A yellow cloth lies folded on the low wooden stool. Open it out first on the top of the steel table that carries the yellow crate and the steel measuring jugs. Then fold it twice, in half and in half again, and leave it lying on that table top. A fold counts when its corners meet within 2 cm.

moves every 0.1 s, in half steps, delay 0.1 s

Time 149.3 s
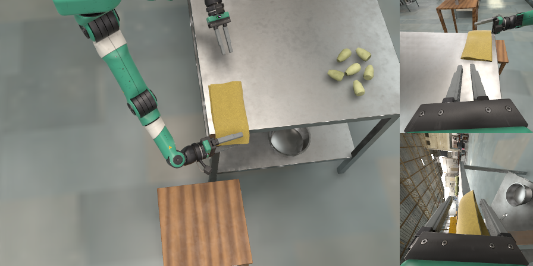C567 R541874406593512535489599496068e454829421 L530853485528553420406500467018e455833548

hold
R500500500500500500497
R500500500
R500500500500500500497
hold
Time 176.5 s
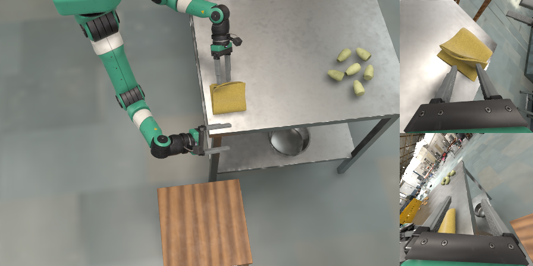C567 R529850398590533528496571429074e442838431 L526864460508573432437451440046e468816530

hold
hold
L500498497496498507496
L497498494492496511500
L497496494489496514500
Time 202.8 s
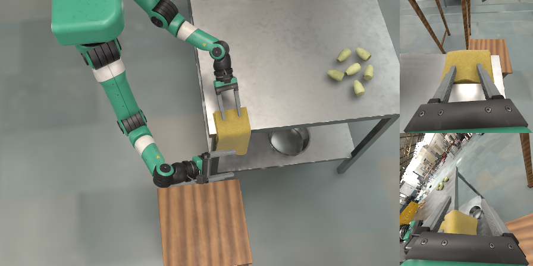C567 R532850374590533528496571430074e445838407 L533869425520564426403500474050e471814502

L493504561
L492504565
L492504562
L490506561
L490504564
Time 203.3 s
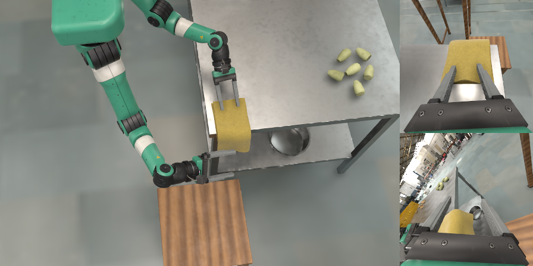C567 R532850374590533528496571430074e445838407 L532869436520564426403500474050e465824510

L492504565
L490504564
L492504557
L494504537
hold
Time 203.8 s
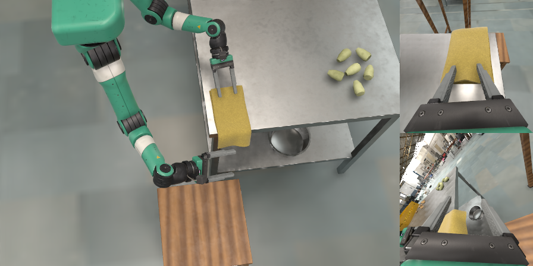C567 R532850374590533528496571430074e445838407 L530869450520563425403500474050e461830517

hold
hold
hold
hold
R500502500
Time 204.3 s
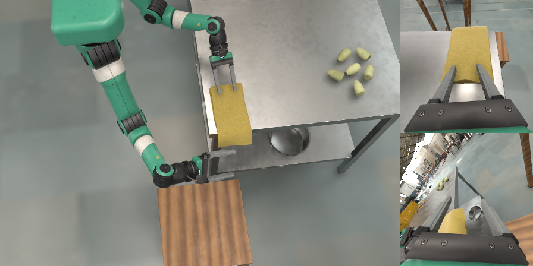C567 R532850374590533528496571430074e445838407 L530869452520563425403500474050e461830518

R501508499508502503500 L499496501
R503516494517504503500 L499488501
R506524492528506506500 L499478504
R507532487535508507500 L499470504
R508534486538508507500 L499466510
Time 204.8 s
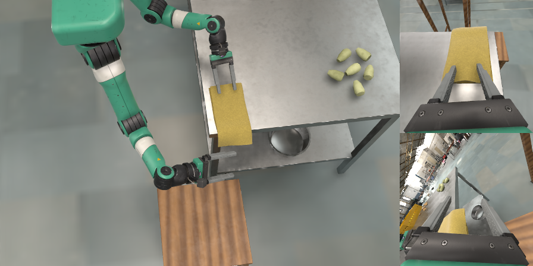C567 R533853373590532530493577436074e446838405 L529868452520564426403500474050e461830518

R508536486541508507500 L499466513500502500500
R506536489541508507500 L497466517499504501500
R507538490540510508500 L496468518497506500500
R508544492540510508500 L496470521497508500500
R510550493540510508500 L496474524497508500500
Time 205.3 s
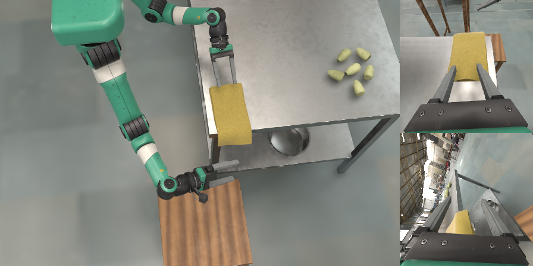C567 R534861370590528534485592464074e448835400 L529860455518564425403500476050e461830520

R508556497533508507500 L496478521
R507558499525506506500 L496482518499504499500
R504552504517504506500 L496488513500504500500
R503540503513504504500 L497492508
R503524503507502504500
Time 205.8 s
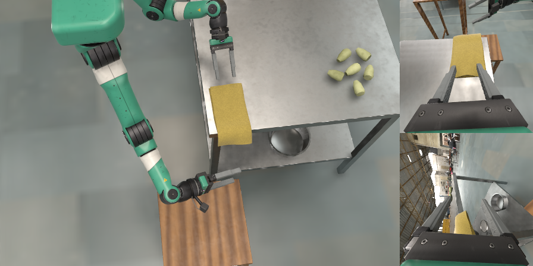C567 R536872370591524535479597488074e453829393 L528855460516563424402500480050e462830522

R501510501 L500498503
hold
hold
hold
B500505500
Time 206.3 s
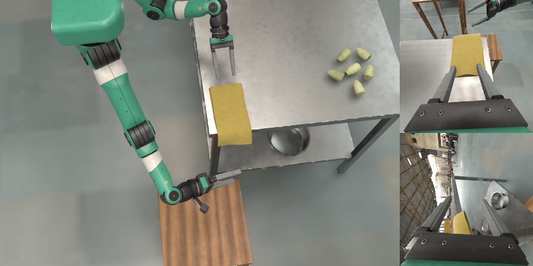C567 R536875370591524535477597491074e454827391 L528855461515563424402500481050e462830522

B500517500
B500532500
L500502508500500500500 B500544500
B500548500
B500542500
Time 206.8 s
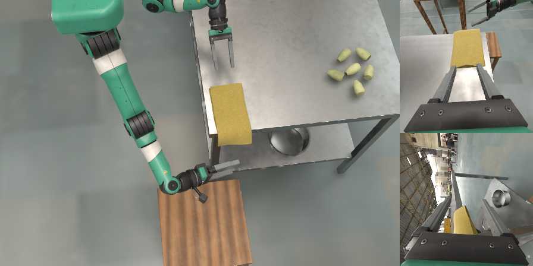C567 R535875382591524535477597491074e453827403 L526855472515563424402500481050e461830534

B500529500
B500512500
hold
hold
hold
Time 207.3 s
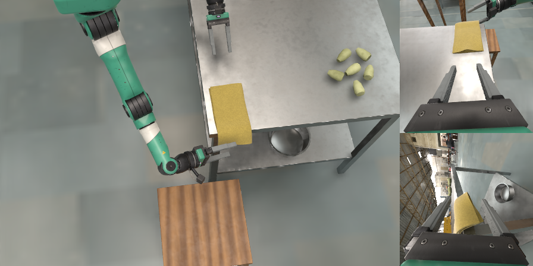C567 R533875395591524535477597491074e451827416 L525855486515562423402500481050e459830547

hold
hold
hold
hold
hold
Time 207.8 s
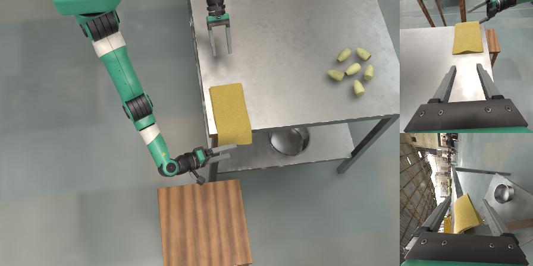C567 R533875395591524535477597491074e451827416 L525855485515562423402500481050e459830547

R504502504506506497506
R507506507508512494500
R513510513516518490500
R516512516518522487500
R517512517520526486500
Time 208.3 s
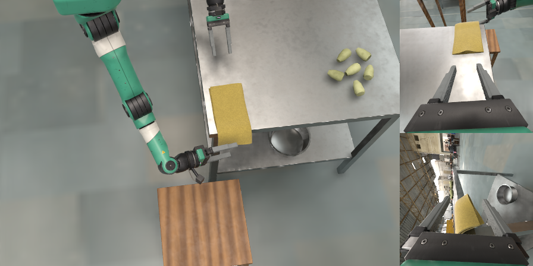C567 R535876396593520530480598497080e450829418 L525855485515563423402500481050e459830547

R517512523521526487500
R517510534517516489500
R517506542513504490500
R516504538507498493500
R511502531504496496500
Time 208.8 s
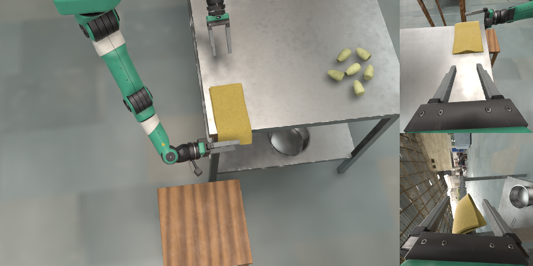C567 R538878402598508519490599514080e450833426 L525855485515563423402500481050e459830547

R506502520
hold
hold
hold
hold
hold
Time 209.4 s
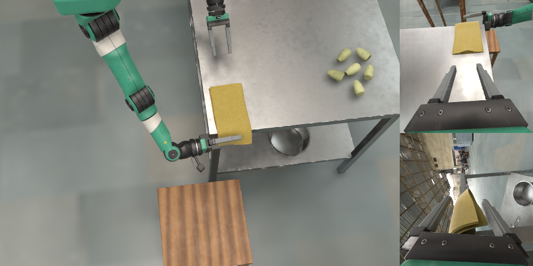C567 R540879407598506521491598515080e451833427 L525855485515562423402500481050e459830547

R503490497493496499497
R506482494484494499500
R508478492480492497500
R507480493477492497497
R506482494483494497500
R504486496487496499497
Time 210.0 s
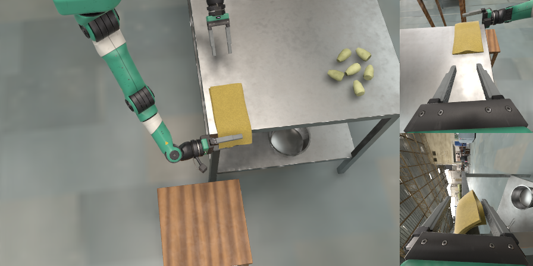C567 R541876405597507524492600504074e452833426 L525855485515562423402500481050e459830547

R501492499493498499500
R500496500496498499497
hold
R501500501500500500497
hold
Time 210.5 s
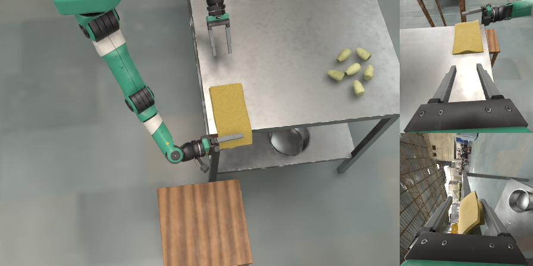C567 R542874405596507526493600498068e451833426 L525855485515562423402500481050e459830547

R501500501500500500497
hold
R499500499500500500497
hold
R500500500500500500497
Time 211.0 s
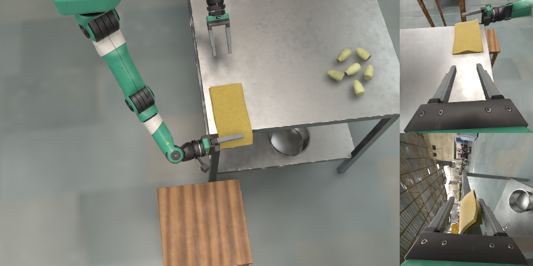C567 R542874405596507526493600498059e451833426 L525855485515562423402500481050e459830547

hold
R500500500500500500497
R500500500
R500500500500500500497
hold
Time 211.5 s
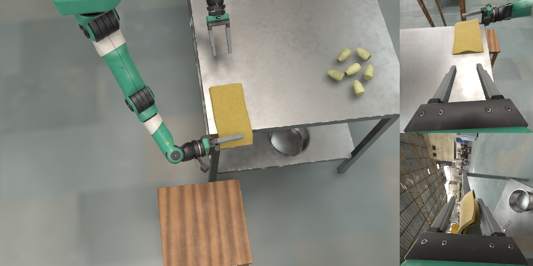C567 R542874405596507526493600498053e451833426 L525855485515562423402500481050e459830547

R500500500500500500497
R500500500
R500500500500500500497
hold
R500500500500500500497
